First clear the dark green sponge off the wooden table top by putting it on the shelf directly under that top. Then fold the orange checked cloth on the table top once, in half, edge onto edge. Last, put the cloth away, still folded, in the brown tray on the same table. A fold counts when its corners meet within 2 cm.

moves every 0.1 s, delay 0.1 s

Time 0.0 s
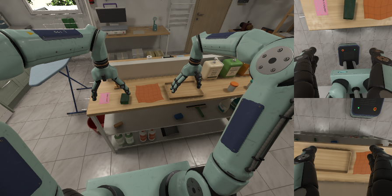C547 R565622391500600500401500483153t500408677i515590678m485590678e578532305 L452608361500600500599500517152t500592677i515409678m485409678e422527278

hold
L500502502501500500500t500496500i500504500m500504500
L501504505502501500500t500493500i500508500m500508500
L502509510503501500500t500490500i500510500m500510500
L504515516505502501500t500490500i500510500m500510500
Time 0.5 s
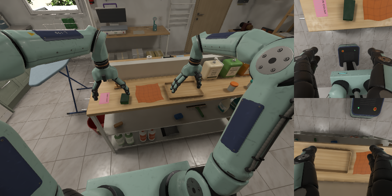C547 R565622391500600500401500483153t500408677i515590678m485590678e578532305 L452610363500600502599500516148t500586677i515416678m485416678e422527278

L505521522508503501500t500491500i500510500m500510500
L506524526510503501500t500493500i500510500m500510500
L506526528511503500500t500494500i500510500m500510500
L506527529511503500500t500494500i500510500m500510500
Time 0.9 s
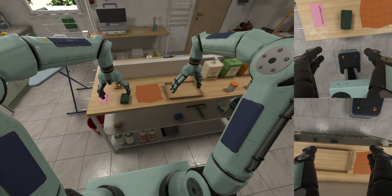C547 R565622391500600500401500483153t500408677i515590678m485590678e578532305 L454620374499599514599499512121t500574677i515430678m485430678e424529284

L506527529511503501500t500493500i500504500m500504500
L506526529511504501500t500493500i500503500m500504500
L506526529511504501500t500501500i500503500m500503500
L505527529511503501500t500491501i500512500m500512500
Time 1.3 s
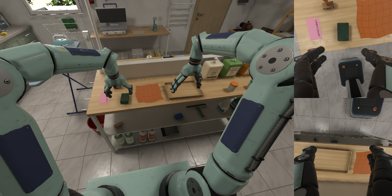C547 R565622391500600500401500483153t500408677i515590678m485590678e578532305 L457630385499596527600500507109t500567677i515436678m485436678e426531289

L505525527510503501500t500500499i500501500m500501500
L505522524509503500500t500497499
L503516519508502500500t500501499m500495500
L501511513506501500500
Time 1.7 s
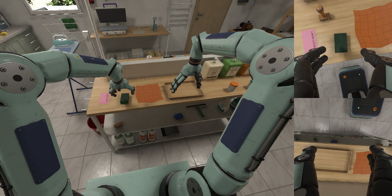C547 R565622391500600500401500483153t500408677i515590678m485590678e578532305 L459640397499592539600500503104t500565677i515438678m485438678e430535296

L501506507
hold
L500500500501501500500
hold
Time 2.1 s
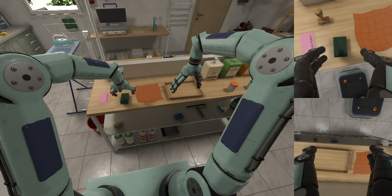C547 R565622391500600500401500483153t500408677i515590678m485590678e578532305 L459642399499591542600500502104t500565677i515438678m485438678e430536297

hold
L499503502t500495500i500501500m500501500
L498507503t500492500i500505500m500505500
L497513506t500489500i500508500m500508500
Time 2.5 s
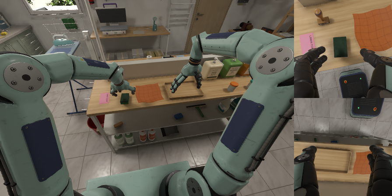C547 R565622391500600500401500483153t500408677i515590678m485590678e578532305 L459643399499591542600500501099t500560677i515439678m485439678e431536298

L496518508t500491500i500511500m500510500
L495523510t500494500i500511500m500511500
L494526511t500496500i500511500m500511500
L495526510t500496500i500511500m500512500
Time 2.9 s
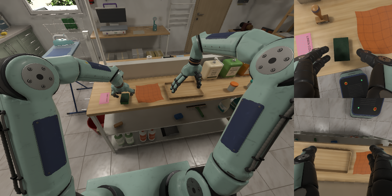C547 R565622391500600500401500483153t500408677i515590678m485590678e578532305 L457651403499591542600500501079t500552677i515450678m485450678e431539302

L495524510t500493500i500512500m500512500
L496521508t500491500i500505500m500505500
L497520506t500490500i500505500m500505500e501510512
L499516504t500493499i500506499m500507499e501508509
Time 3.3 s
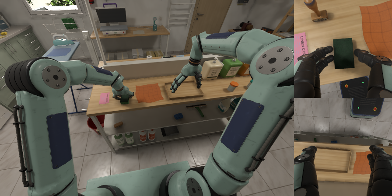C547 R565622391500600500401500483153t500408677i515590678m485590678e578532305 L455662407499591542600500501059t500542677i515461678m485461678e433546310

L499512503t500499500i500502500m500502500e502507507
L499509502t500498500i500501500e502505505
L499508501t500493499i500506499m500506499e502504504
Lt500484497i500512498m500512498e501503504
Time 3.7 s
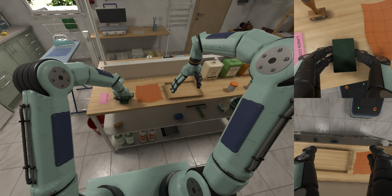C546 R565622391500600500401500483153t500408677i515590678m485590678e578533306 L455664408499591543600500501054t500541676i515463678m485464677e433547312

Lt500481496i500514497m500514498
Lt500487497i500510498m500511499
Lt500493499i500506499
Lt500497500i500503500m500507500
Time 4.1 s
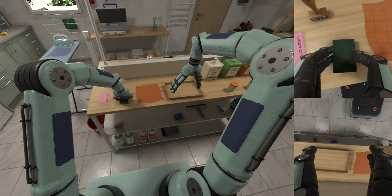C546 R565622391500600500401500483153t500408677i515590678m485590678e578532306 L455664408499591543600501501041t500533676i515470677m485468677e433547312

Lt500499501i500502501m500505501
Lt500500501i500501501m500504501
Li500501500m500503501
Lt500499500
Li500501500
Lt500499500m500503501
L501505500m500502501
L501502498
L501496496
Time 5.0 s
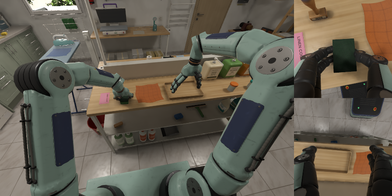C547 R565622391500600500401500483153t500408677i515590678m485590678e578532305 L455664408499591542600501501046t500536677i515468678m485467678e433547312

L502488492
L504482486t500498499i500502499
L506480479
L508485470
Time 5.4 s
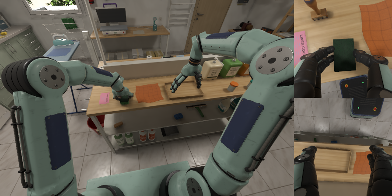C547 R565622391500600500401500483153t500408677i515590678m485590678e578532305 L456659403499591542600500501048t500537677i515468678m485467679e433544308

L512492461
L514499454
L516503449e512482473
L516507448e515484473
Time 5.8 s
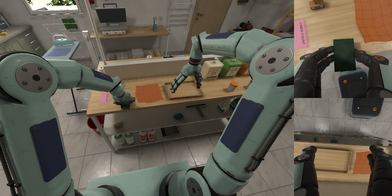C547 R565622391500600500401500483153t500408677i515590678m485590678e578533305 L462657384500590543600500501048t500538677i515468678m485467679e437533294

L516509449e519486475
L515513457500499500500e526490481
L513520469
L511526478
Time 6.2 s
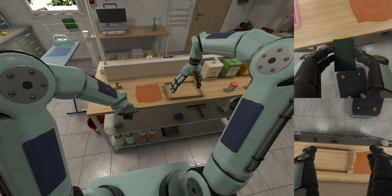C547 R565622391500600500401500483153t500408677i515590678m485590678e578533305 L468661367500590543600499502048t500538677i515468678m485467679e444529287

L507525487500499501500
L504522494
L504521498501499500500
L503521499501498500500
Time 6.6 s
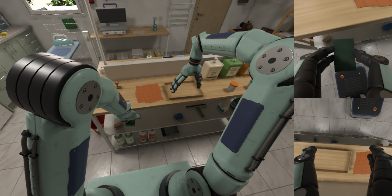C547 R565622391500600500401500483153t500408677i515590678m485590678e578532305 L471672362499590543600500503048t500538677i515468678m485467679e472534286

L503523500e547523504
L504529500502499500500e547530509
L505536501502499500500e548536514
L506542501502499501500e544541518
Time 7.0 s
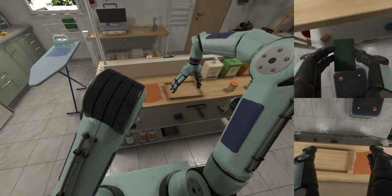C547 R565622391500600500401500483153t500408677i515590678m485590678e578532305 L472682362498589545600500505048t500538677i515468678m485467679e486541288

L506548501502498500500e539547522
L506554501503498500500e533551525
L507555502503498500500e525551527
L507553506502498500500e514547529
